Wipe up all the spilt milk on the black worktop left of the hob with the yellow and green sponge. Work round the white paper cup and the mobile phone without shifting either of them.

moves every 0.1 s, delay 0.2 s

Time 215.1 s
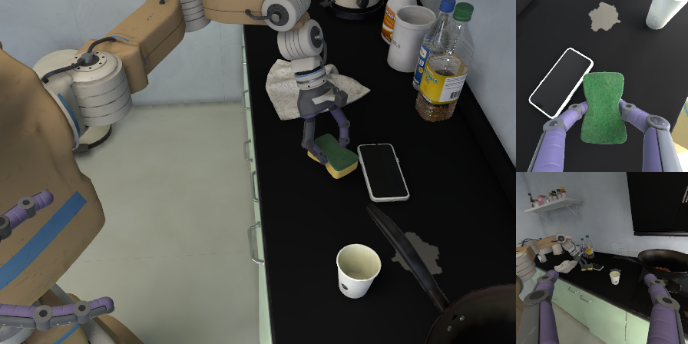C547 R450615325579516560558514420126t500426646i500574647e384635242 L533690439531588465422502437030t500526646i500480647e463627478

L485523487e495512501
L498522489499501501500i500512496e507511498
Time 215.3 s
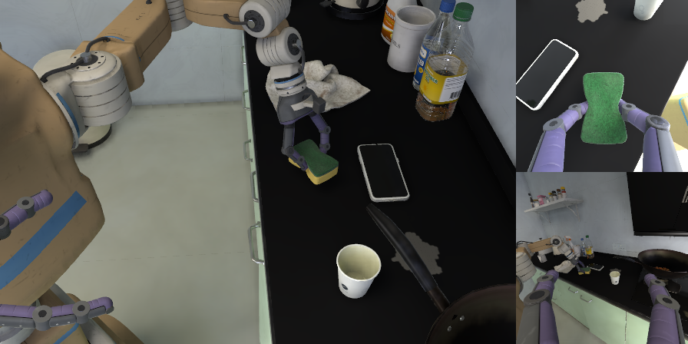C547 R450615325579516560558514420126t500426646i500574647e384635243 L525693437531588465422502437029t500526646i500480647e454629481

L503516492t500492498e510507497
L502510494e508505498
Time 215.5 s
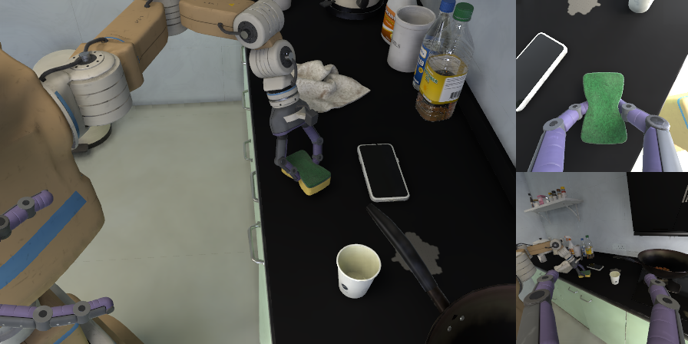C547 R450615325579516560558514420126t500426646i500574647e384635243 L523698435530588464422501438029t500526646i500481646e452632481

L500504497
Lt500493498i500511497
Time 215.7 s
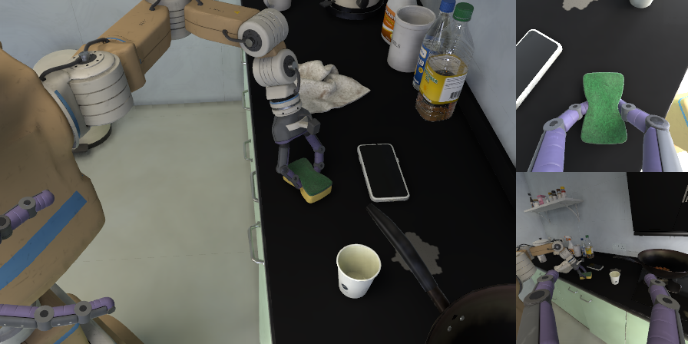C547 R450615325579516560558514420126t500426646i500574647e384635243 L524702433529588464421500438028t500525646i500481646e454633480

hold
hold
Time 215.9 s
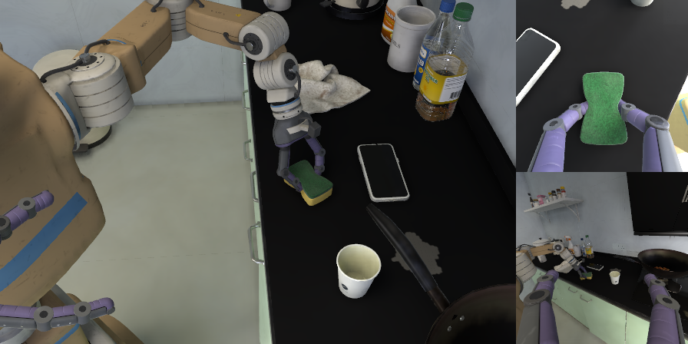C547 R450615325579516560558514420126t500426646i500574647e384635242 L524703433529588464422500438028t500525646i500481646e454634480

Li500510497
Lt500494498
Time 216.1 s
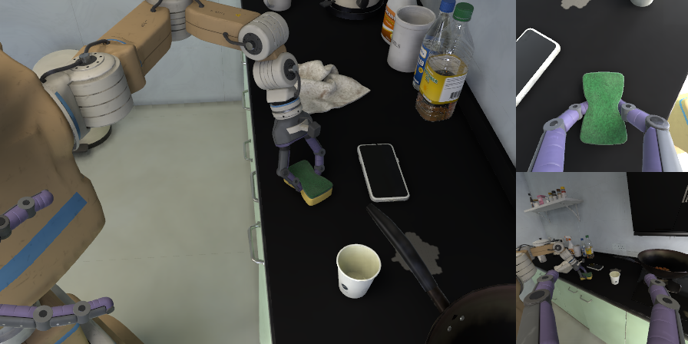C547 R450615325579516560558514420126t500426646i500574647e384635242 L524703433529588463422500438028t500525646i500481647e454634480

L500499500i500509497
Lt500494499
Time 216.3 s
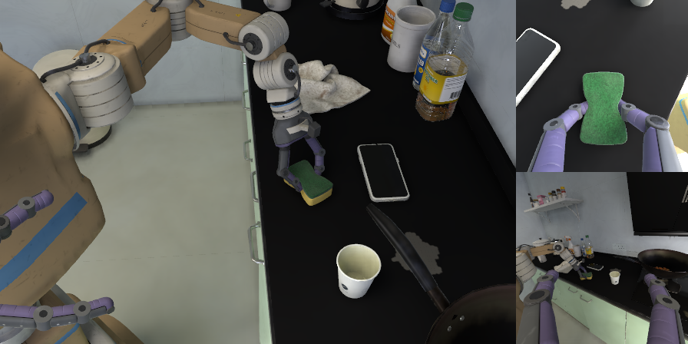C547 R450615325579516560558514420126t500426646i500574647e384635243 L524703433529588463422500438028t500525646i500481647e454634480

Li500510497
Lt500492498i500511496
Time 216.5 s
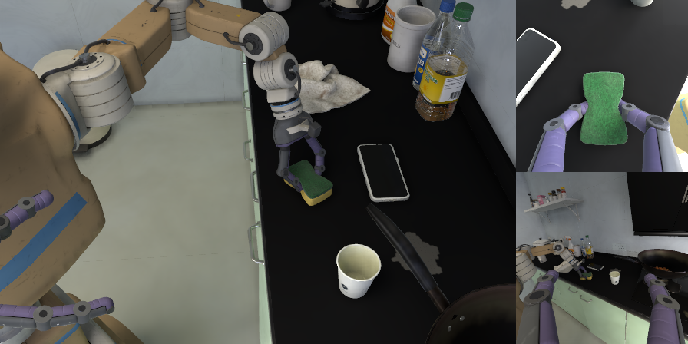C547 R450615325579516560558514420126t500426646i500574647e384635243 L524703433529588463422500438029t500526646i500481647e455634480

Li500511497
Lt500493498i500510497
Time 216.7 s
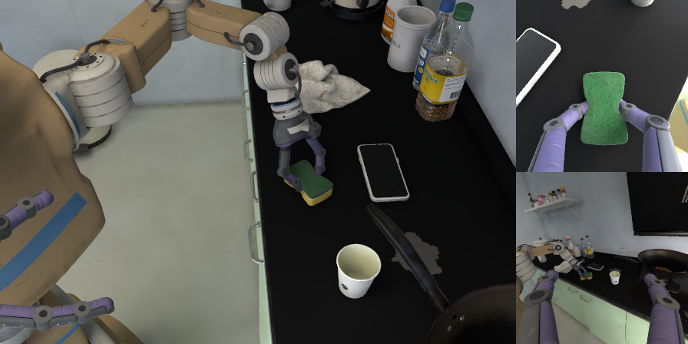C547 R450615325579516560558514420126t500426646i500574647e384635243 L524703433529588463422500438029t500526646i500481647e455634480

Lt500497499i500506498
Lt500511502i500488502
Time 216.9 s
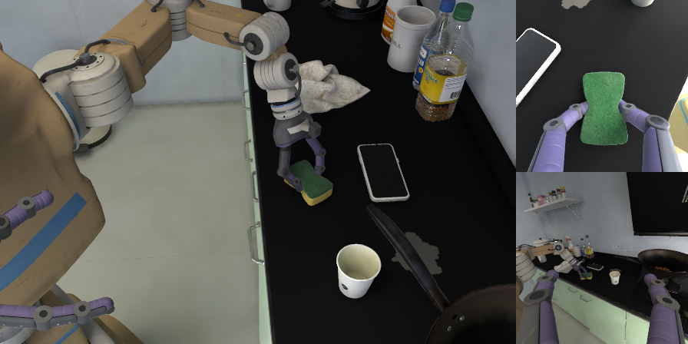C547 R450615325579516560558514420126t500426646i500574647e384635243 L524703433529588463422500438028t500526646i500481647e455634480

Lt500527501i500468501
Lt500529499i500464499
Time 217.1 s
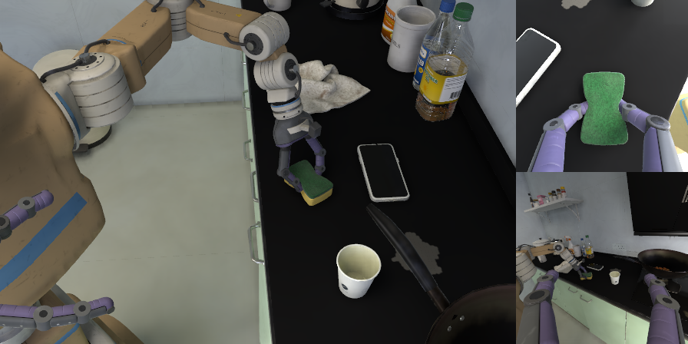C547 R450615325579516560558514420126t500426646i500574647e384635243 L524703433529588463422500438032t500528646i500479647e455634480

Lt500522498i500471498
Lt500510499i500486498
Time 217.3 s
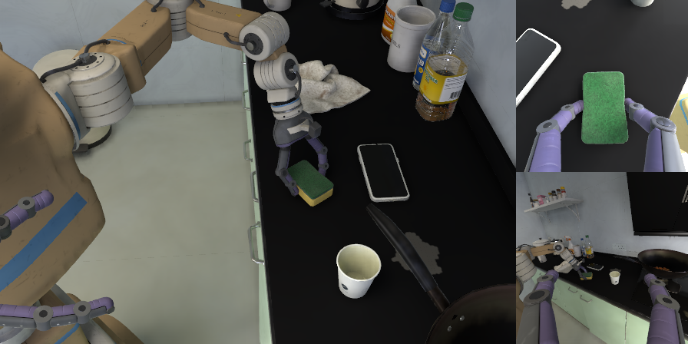C547 R450615325579516560558514420126t500426646i500574647e384635243 L524703433529588463422500438068t500545648i500461649e455634480

Lt500502500i500496499
L499498500
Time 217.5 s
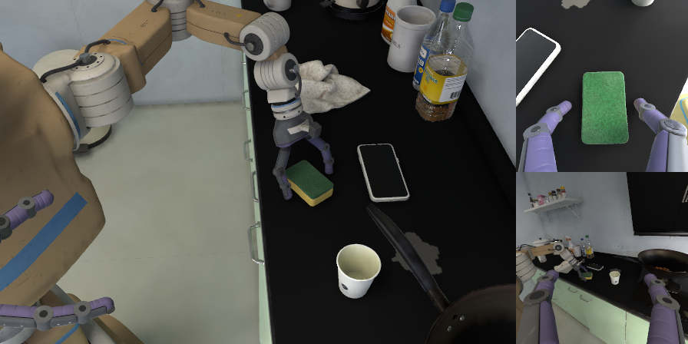C547 R450615325579516560558514420126t500426646i500574647e384635243 L524703433529588463422500438100t500559646i500442647e455634480

hold
hold
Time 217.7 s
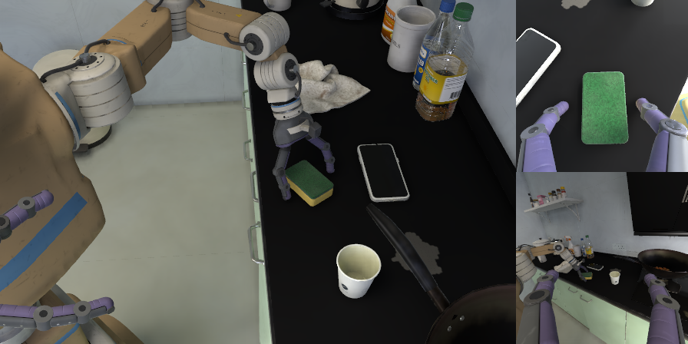C547 R450615325579516560558514420126t500426646i500574647e384635243 L524703433529588463422500438102t500560646i500441647e455634480

hold
L499497499
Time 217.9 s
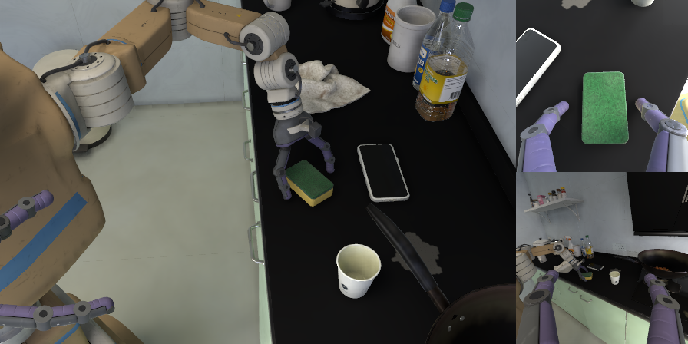C547 R450615325579516560558514420126t500426646i500574647e384635243 L524703433529588463422500438102t500559646i500441647e455634480

L498493501
L495487505
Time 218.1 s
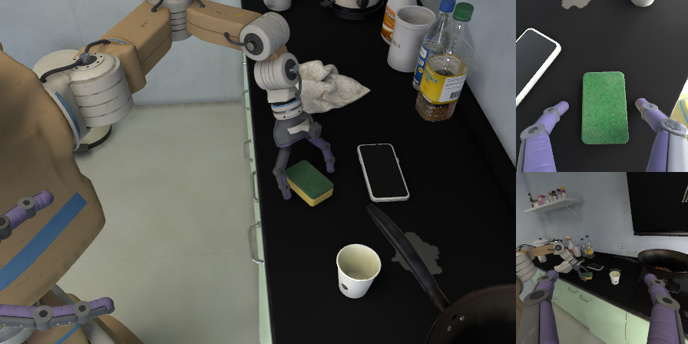C547 R450615325579516560558514420126t500426646i500574647e384635243 L524703433529588463422500438102t500559646i500441647e455634480

L492480509
L489472511
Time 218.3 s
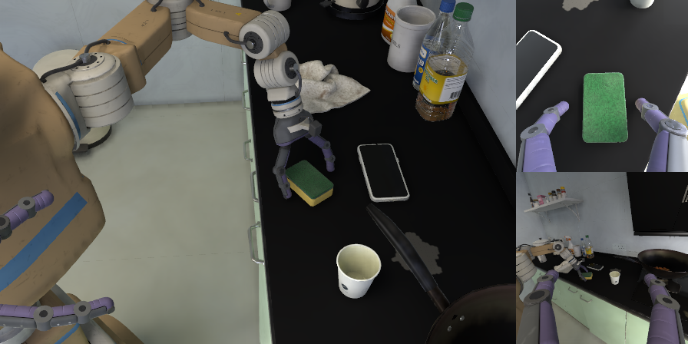C547 R450615325579516560558514420126t500426646i500574647e384635243 L524701433529588463422500438102t500559646i500441647e455634480

L488467513e488485503
L488465514e487477504
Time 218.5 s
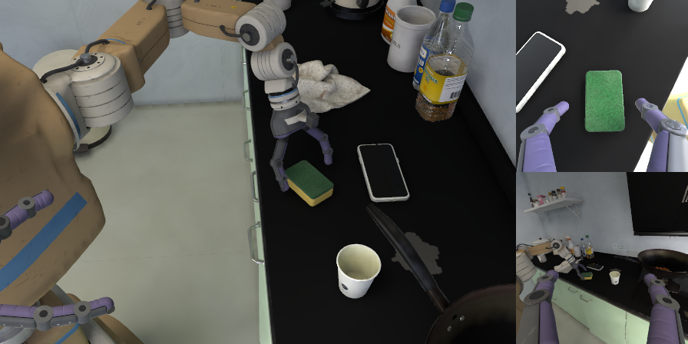C547 R450615325579516560558514420126t500426646i500574647e384635243 L522697435530588463422501438102t500559646i500441647e453633481

L489467513e488471502
L490472511e488472501
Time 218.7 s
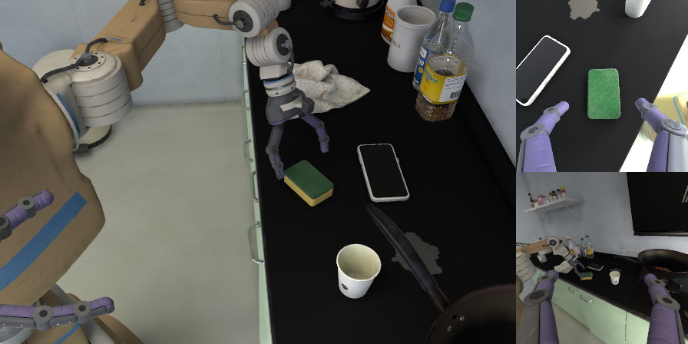C547 R450615325579516560558514420126t500426646i500574647e384635243 L520690438530588463422501438102t500559646i500441647e450631482

L493481507e493483500
Le497491500
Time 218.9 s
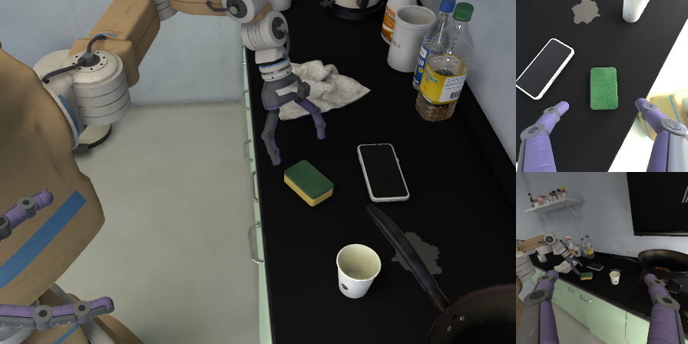C547 R450615325579516560558514420126t500426646i500574647e384635243 L518684441530588464422501438102t500559646i500441647e447625482

hold
L499498500
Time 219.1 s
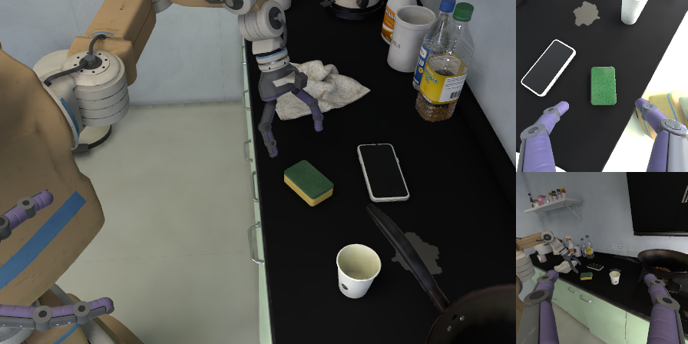C547 R450615325579516560558514420126t500426646i500574647e384635243 L517681442529588464422501438102t500559646i500441647e445620482

hold
hold
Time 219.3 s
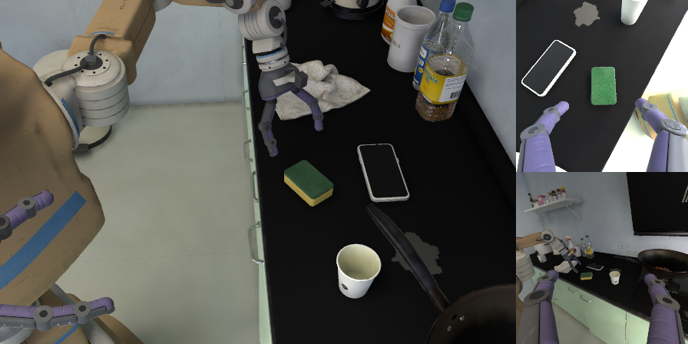C547 R450615325579516560558514420126t500426646i500574647e384635243 L517681442529588463422500438102t500559646i500441647e444619482

hold
hold
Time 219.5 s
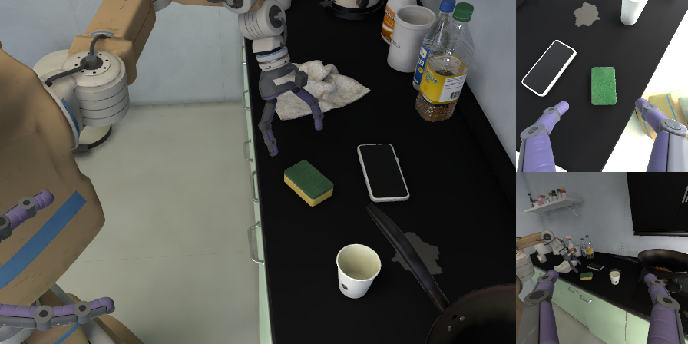C547 R450615325579516560558514420126t500426646i500574647e384635243 L517681442529588463422500438102t500559646i500441647e444619482

hold
hold
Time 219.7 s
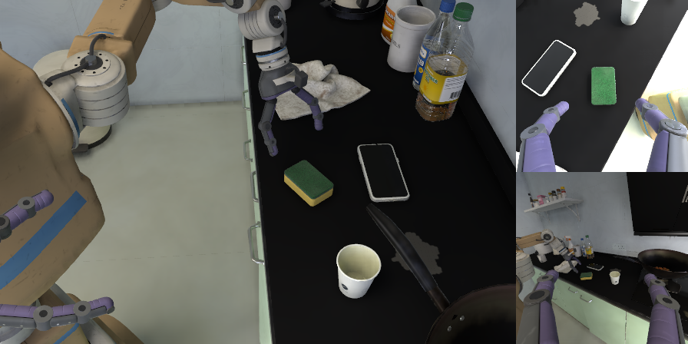C547 R450615325579516560558514420126t500426646i500574647e384635243 L517681442529588463422500438102t500559646i500441647e444619482

hold
hold
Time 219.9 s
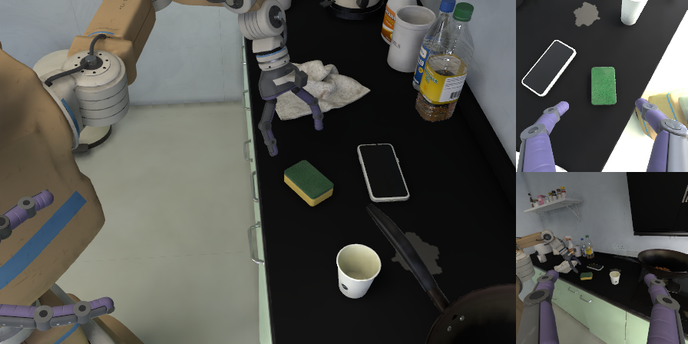C547 R450615325579516560558514420126t500426646i500574647e384635243 L517681442529588463422500438102t500559646i500441647e444619482

hold
hold
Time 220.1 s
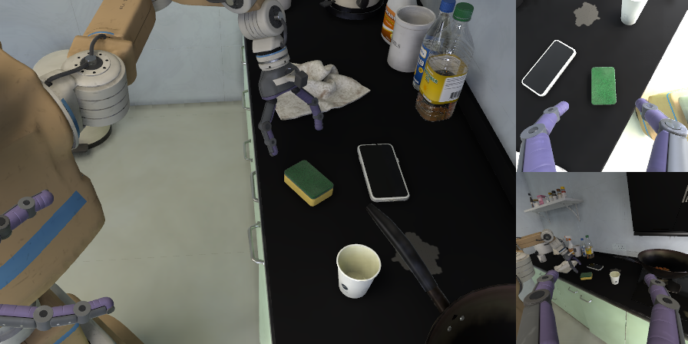C547 R450615325579516560558514420126t500426646i500574647e384635243 L517681442529588463422500438102t500559646i500441647e444619482

hold
hold
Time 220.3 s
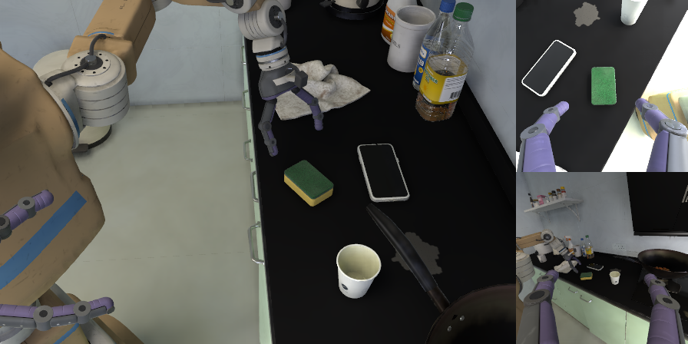C547 R450615325579516560558514420126t500426646i500574647e384635243 L517681442529588463422500438102t500559646i500441647e444619482

hold
hold
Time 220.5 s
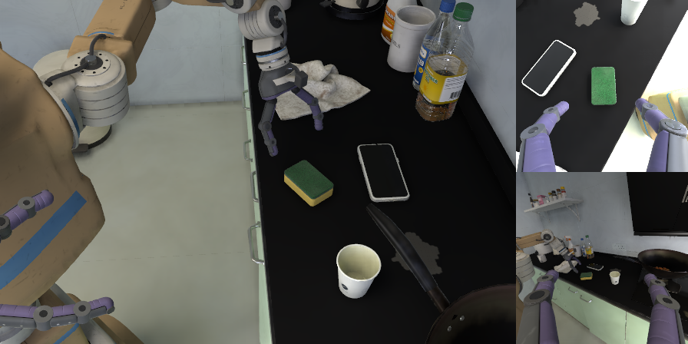C547 R450615325579516560558514420126t500426646i500574647e384635243 L517681442529588463422500438102t500559646i500441647e444619482

hold
hold
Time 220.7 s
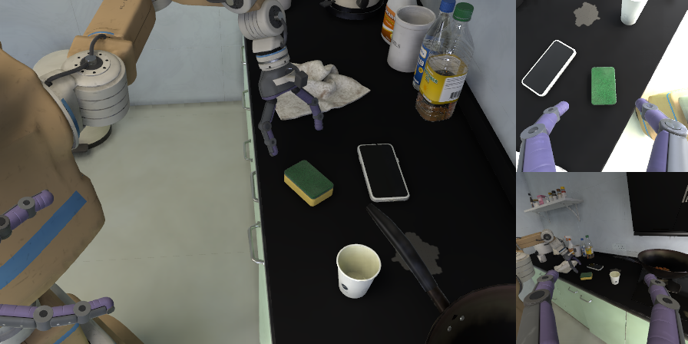C547 R450615325579516560558514420126t500426646i500574647e384635243 L517681442529588463422500438102t500559646i500441647e444619482

done
